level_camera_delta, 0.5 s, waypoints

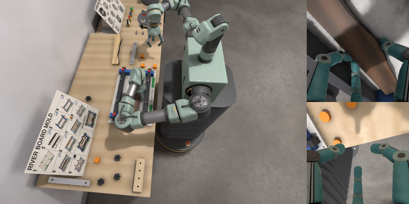R -4 837 881, 0 100 0, 76 0 65, 56, tips 0 -36 146, 31 18 147, -31 18 146. L -110 967 525, -5 100 1, -99 -5 15, 41, tips 0 51 146, 6 -15 141, -13 -14 142. Base. Camera 1002, -1 90 43, 100 1 0

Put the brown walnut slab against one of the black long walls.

R500500500500500500499t500500500i500500500m500500500 L493501500500500500503t500502500i502498500m498499500 B500500500
